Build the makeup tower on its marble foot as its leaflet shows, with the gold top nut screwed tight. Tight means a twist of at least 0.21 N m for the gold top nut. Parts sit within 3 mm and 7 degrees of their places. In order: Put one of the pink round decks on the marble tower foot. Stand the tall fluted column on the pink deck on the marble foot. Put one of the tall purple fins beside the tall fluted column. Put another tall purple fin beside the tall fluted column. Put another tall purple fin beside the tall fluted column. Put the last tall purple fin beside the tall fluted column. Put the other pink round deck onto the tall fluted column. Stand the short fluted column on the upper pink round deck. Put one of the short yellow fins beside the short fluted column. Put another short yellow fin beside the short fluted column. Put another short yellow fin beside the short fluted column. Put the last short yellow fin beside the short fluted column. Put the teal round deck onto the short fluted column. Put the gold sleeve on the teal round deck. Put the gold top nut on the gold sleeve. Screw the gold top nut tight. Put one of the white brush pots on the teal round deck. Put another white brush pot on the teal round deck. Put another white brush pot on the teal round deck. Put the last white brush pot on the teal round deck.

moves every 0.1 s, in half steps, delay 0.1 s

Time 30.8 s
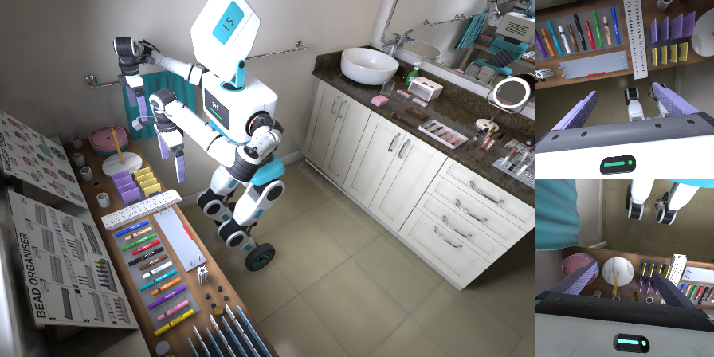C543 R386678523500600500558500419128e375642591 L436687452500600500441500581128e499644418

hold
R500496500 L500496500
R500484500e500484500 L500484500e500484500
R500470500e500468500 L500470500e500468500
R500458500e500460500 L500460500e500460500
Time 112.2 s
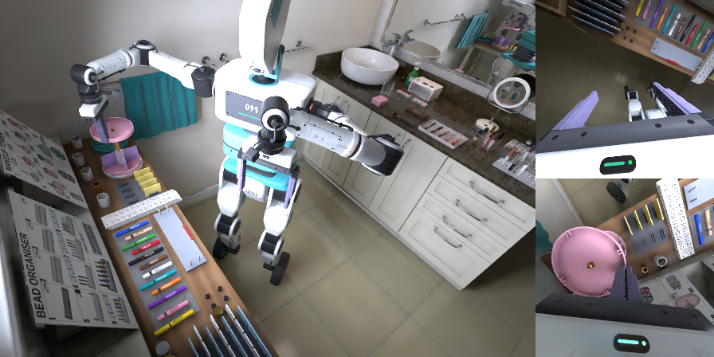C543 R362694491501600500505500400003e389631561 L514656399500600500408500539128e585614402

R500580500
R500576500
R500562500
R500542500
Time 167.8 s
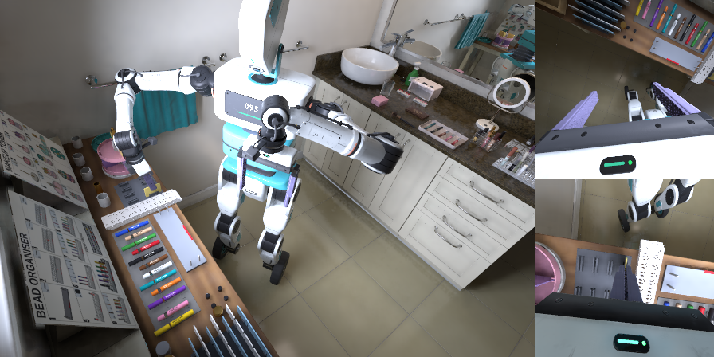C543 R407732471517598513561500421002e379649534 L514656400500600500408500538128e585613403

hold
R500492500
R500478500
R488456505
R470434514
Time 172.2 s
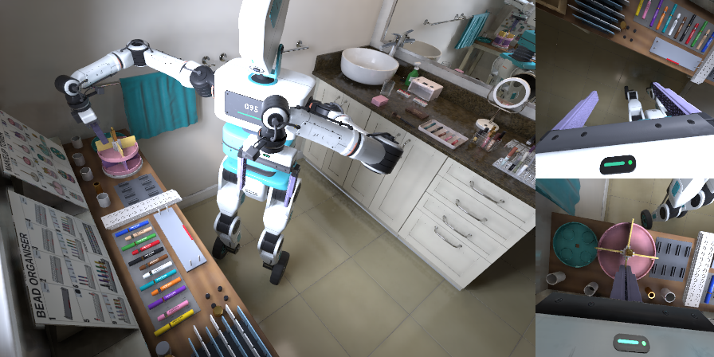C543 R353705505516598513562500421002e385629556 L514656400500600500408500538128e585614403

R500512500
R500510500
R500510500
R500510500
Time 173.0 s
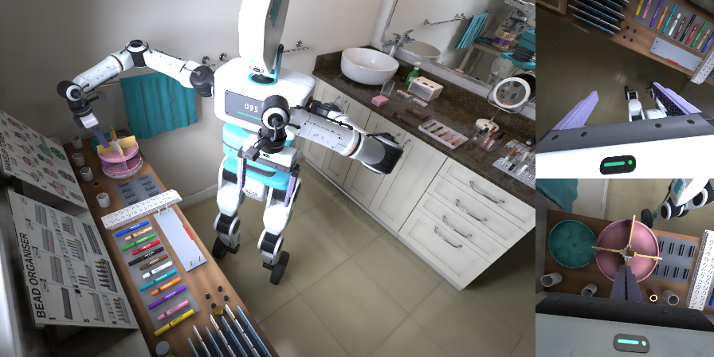C543 R353710505516598513562500421002e385629556 L514656400500600500408500538128e585614403

hold
R500502500500500500518
hold
hold
hold
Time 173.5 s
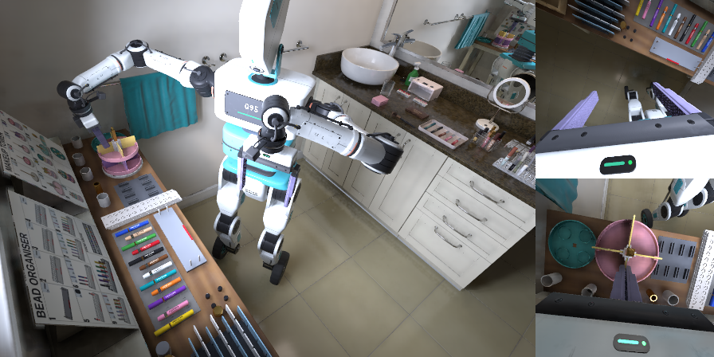C543 R353710505516598513562500421018e385629556 L514656400500600500408500538128e585614403

R500494500
R500480500
R497466500499504502500
R492454506499512502500
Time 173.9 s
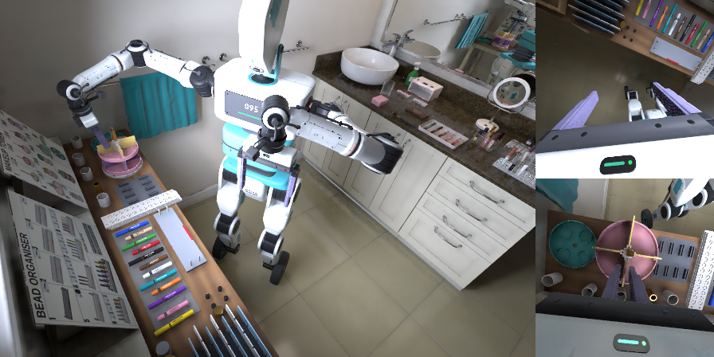C543 R353708505516598513562500421020e385629556 L514656400500600500408500538128e585614403

R480454518499524502500
R458476535496544505500
R441502550496558507500e512494520
R437524554498566509500
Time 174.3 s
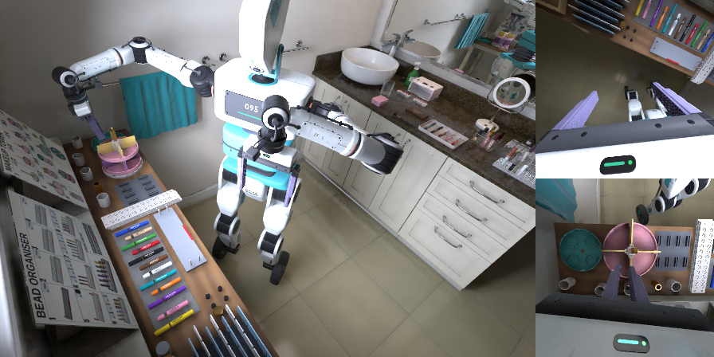C543 R346700511516599507539500408020e388627560 L515656399500600500408500538128e585613403

R439538549498572512500
R443544547501572511500
R445548545501572511500
R446554544501572511500
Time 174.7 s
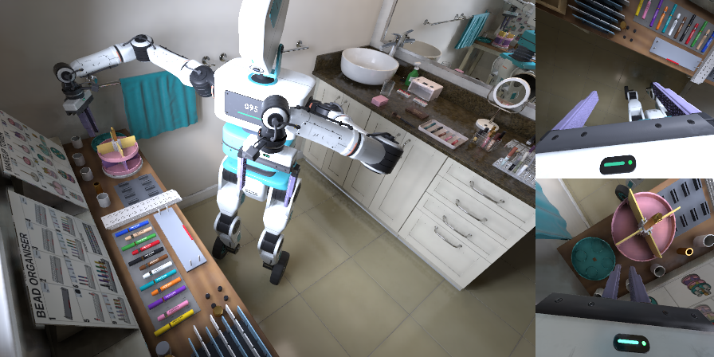C543 R335707520511599500492500400020e389626561 L514656400500600500408500538128e585613403

R448560545504570511500
R449566546505566509500
R456570541506558508500
R471562526505540507500
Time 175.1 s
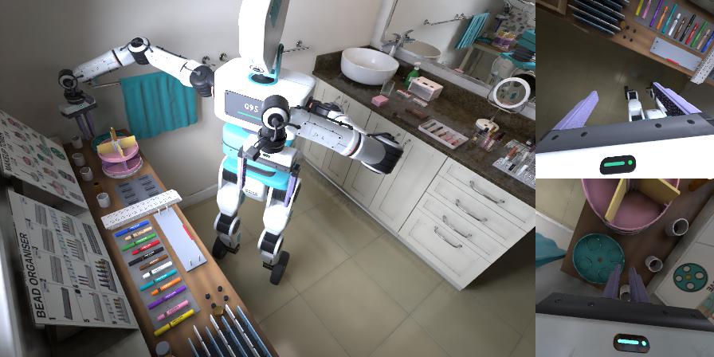C543 R322722532502600499437500422020e385630556 L514656400500600500408500538128e585614403

R487550510502520504500
R495532503500508503500
R500520500
R500510500
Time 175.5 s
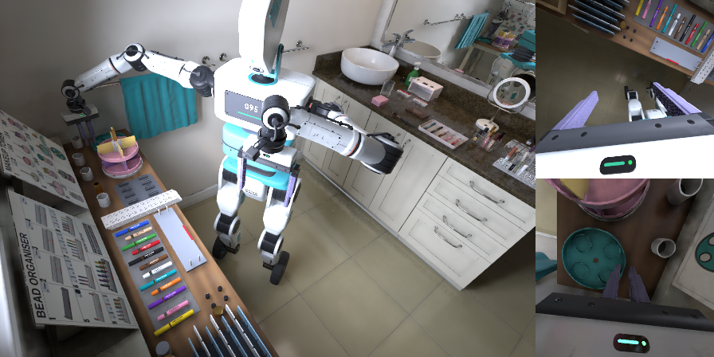C543 R319732534500600500426500432020e384633554 L514656400500600500408500538128e585613403

R501506498
hold
hold
hold
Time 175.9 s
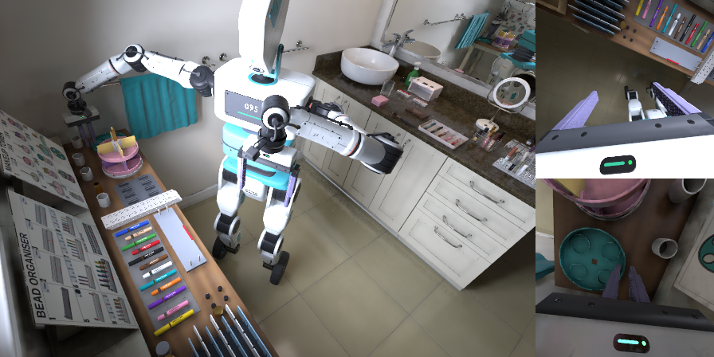C543 R319733534500600500426500432020e384633553 L514656400500600500408500538128e585613403

R500510500
R502520501
R500526500
R500524500
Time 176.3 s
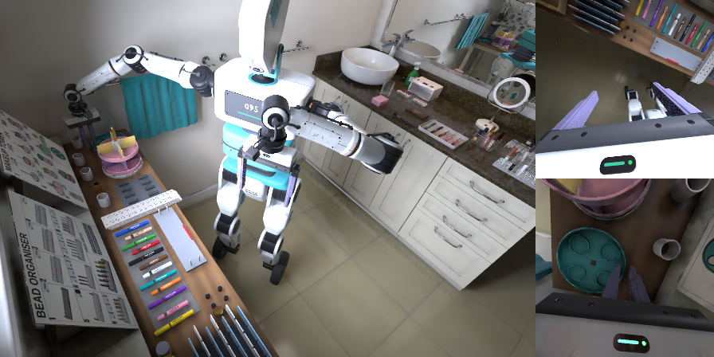C543 R319736534500600500426500432020e383634553 L514656400500600500408500538128e585613403

R501518498
R500512500
hold
hold
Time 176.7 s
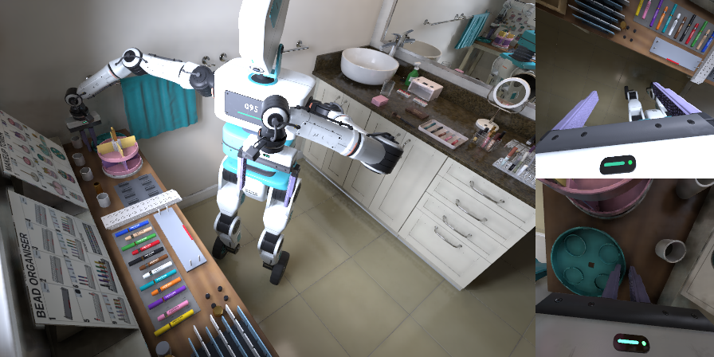C543 R319740534500600500426500432020e383636551 L514656400500600500408500538128e585613403

hold
R500500500500500500480
hold
hold
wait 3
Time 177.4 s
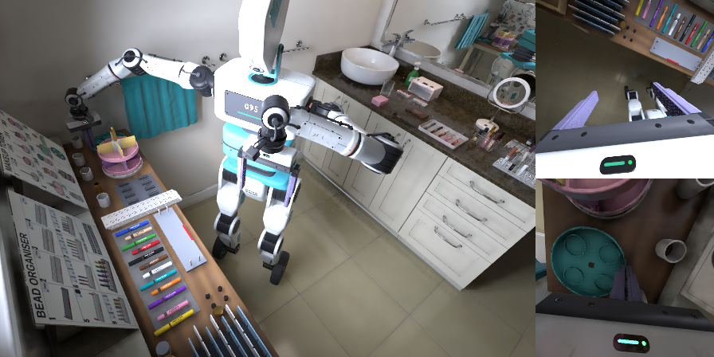C543 R319740534500600500426500432003e383636551 L514656400500600500408500538128e585613403

R500490500
R500474500
R497448497
R495420491
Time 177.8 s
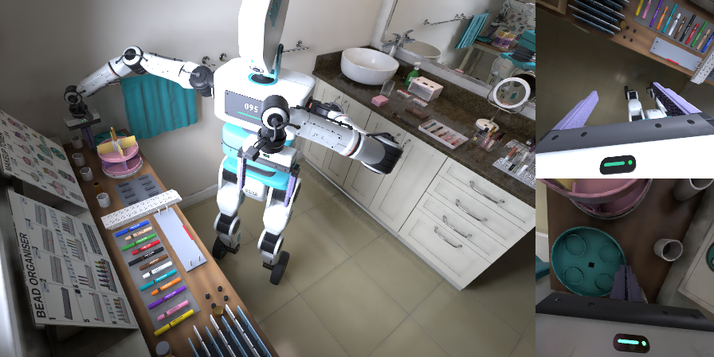C543 R319736534500600500426500432003e383635552 L514656400500600500408500538128e585613403

R488398480501500498500
R483386468
R477386455
R474390443500500500500
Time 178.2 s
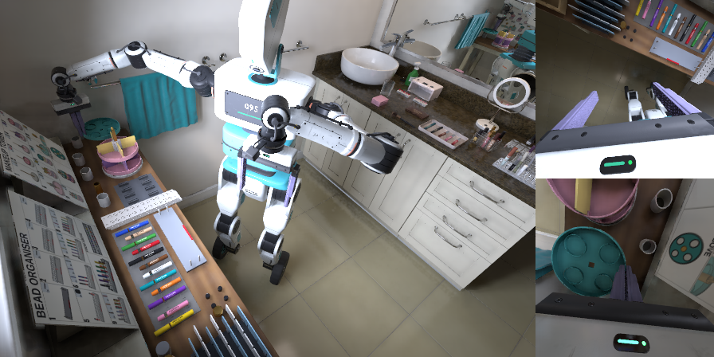C543 R316713528500600500427500432003e385630555 L514656400500600500408500538128e585613403

R482398428
R488406417
R506416411
R529430408
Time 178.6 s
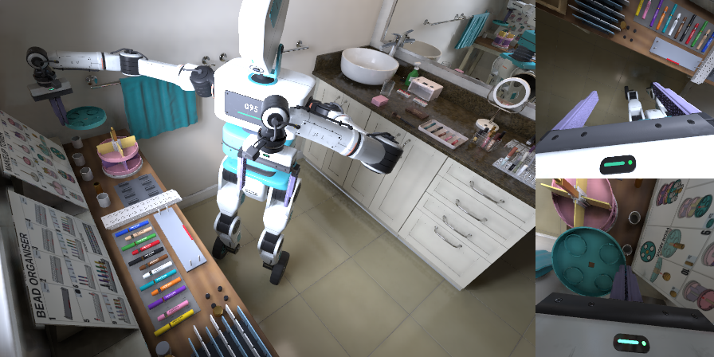C543 R312690512500600500427500432003e380635545 L514656400500600500408500538128e585613403

R556446416
R585466435
R606486463
R617502490498498496500e528468583
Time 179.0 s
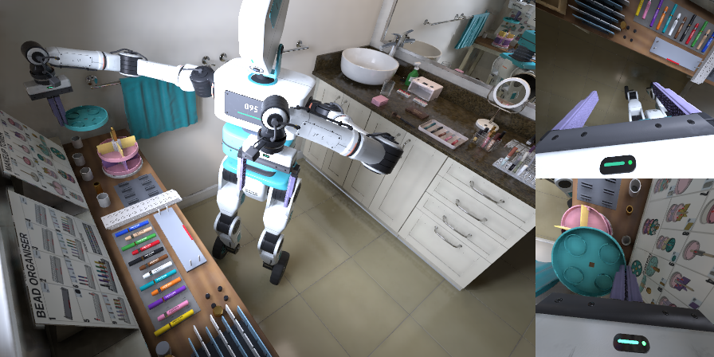C543 R327680496498600501426499432003e380635543 L514656399500600500408500538128e585613403

R603514504e530472571
R572522510e523484547
R539524509
R515522504
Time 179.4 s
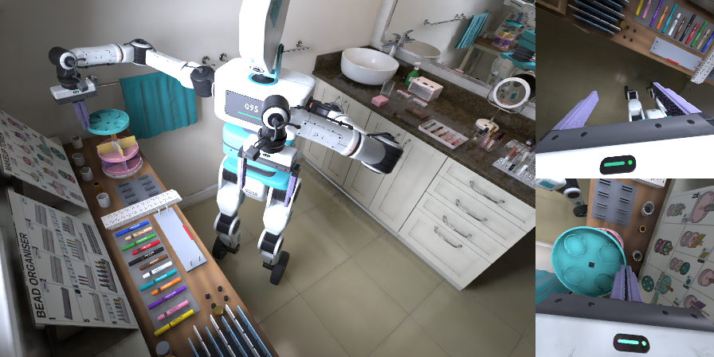C543 R345683497499600500427499432003e386630558 L515656400500600500408500538128e585613403

R504516501
R502510501
R500506500
hold
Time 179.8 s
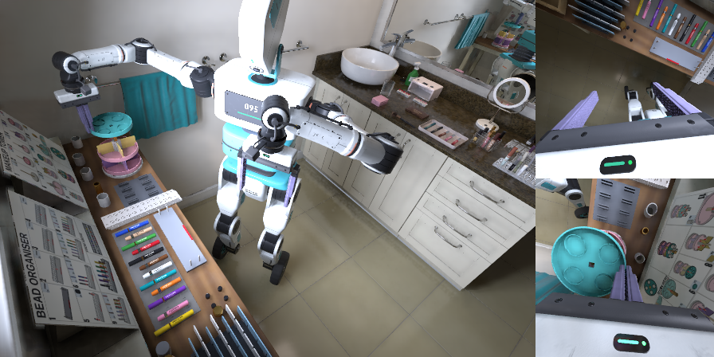C543 R347686497500600500427500432003e387629560 L514656400500600500408500538128e585614403

hold
hold
R501508498
R501516498
R500524500
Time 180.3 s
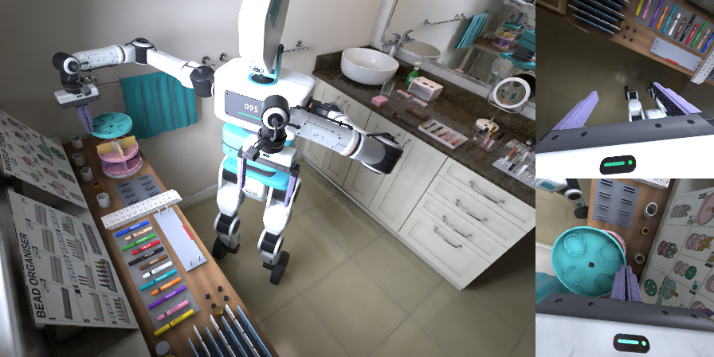C543 R347687497500600500427500432003e387629560 L514656400500600500408500538128e585614403

R500530500
R500544500
R500556500
R500550500
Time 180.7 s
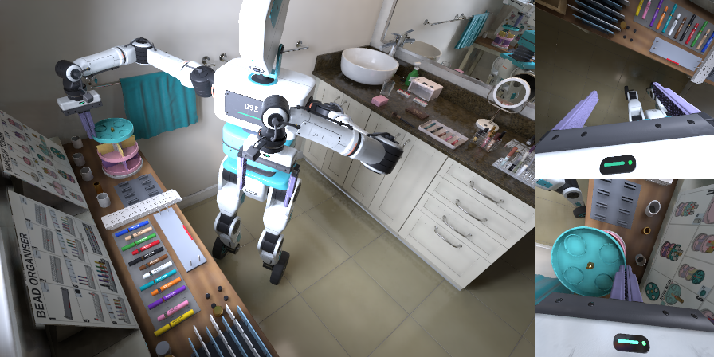C543 R347695497500600500427500432003e388628560 L515656400500600500408500538128e585614403

R500536500
R501520498
R500510500
R500504500
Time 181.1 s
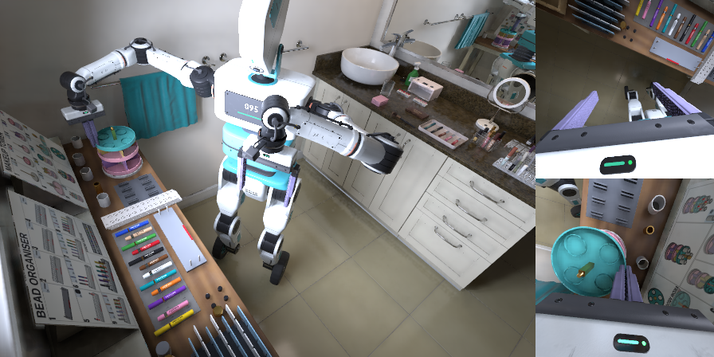C543 R347703497500600500427500432003e387628560 L514656400500600500408500538128e585614403

hold
hold
R500500500500500500539
hold
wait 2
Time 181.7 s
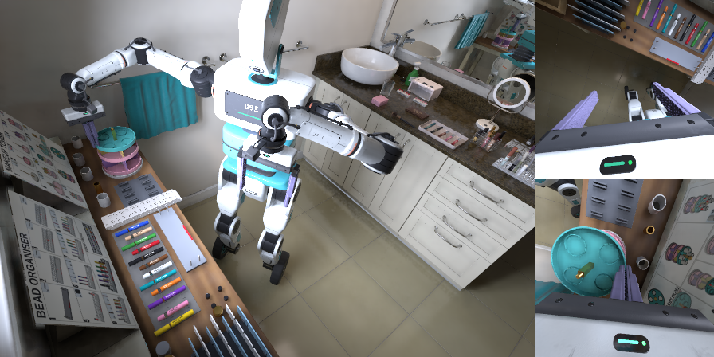C543 R347704497500600500427500432003e387628560 L514656400500600500408500538128e585614403

hold
hold
R500492500
R500478500
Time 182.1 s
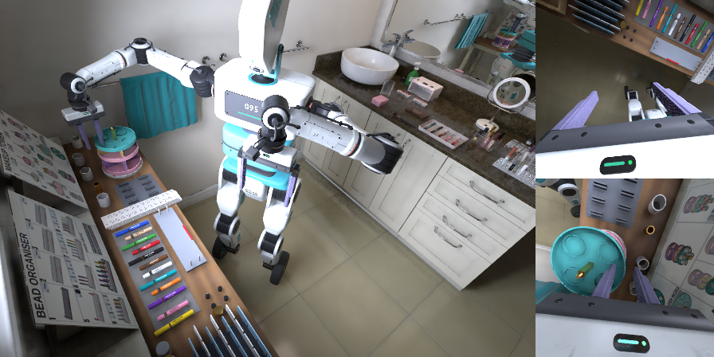C543 R347704497500600500427500432042e387628560 L514656400500600500408500538128e585614403

R503460490498498499500
R507442472495494493500
R511456442490490490500
R517496410486484486500
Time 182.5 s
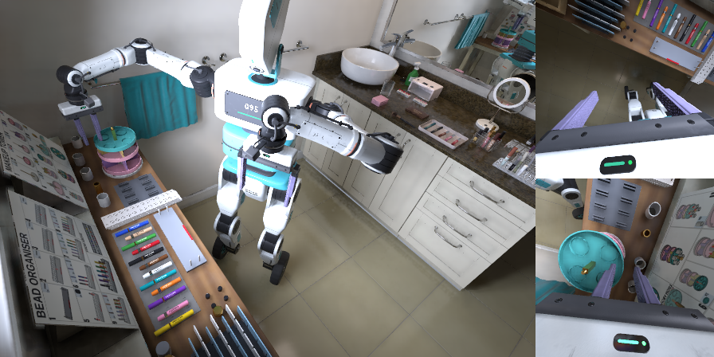C543 R347695494502600498428500430042e387629559 L515656400500600500408500538128e585614403

R520540397482480480500
R520572403482480478500
R518588424484480479500
R513596449486484483500
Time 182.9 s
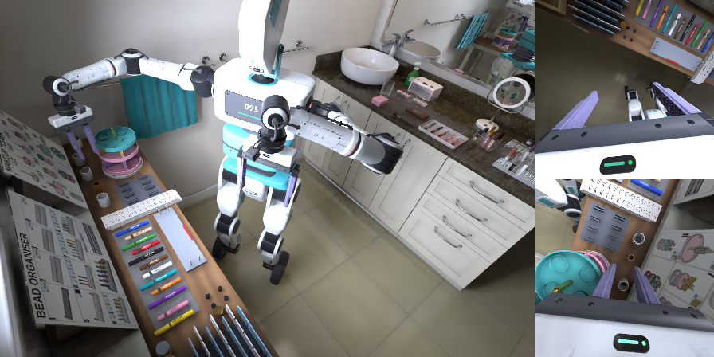C543 R351702474517598487439501421042e381636545 L514656400500600500408500538128e585614403

R507590472489488488500
R503568490494494495500
R501544498498498499500
R500526500
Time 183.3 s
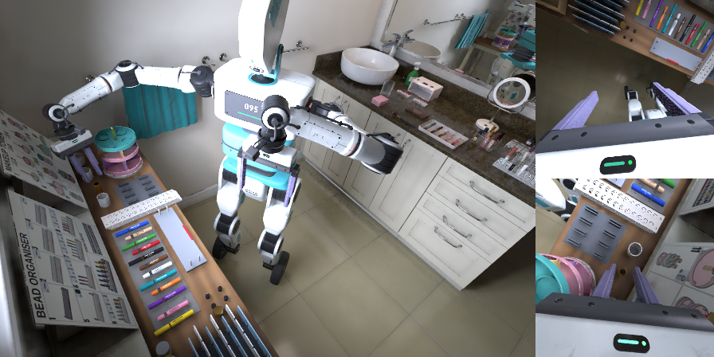C543 R354720466529594482447500415042e379643537 L514656400500600500408500538128e585614403

R500516500
R500508500
hold
hold
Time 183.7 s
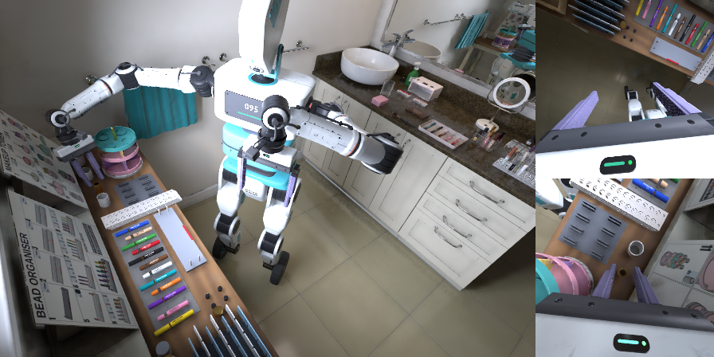C543 R354724466529594482447500415042e379644536 L514656400500600500408500538128e585614403

R499514504
R499526507
R501532506
R500530500
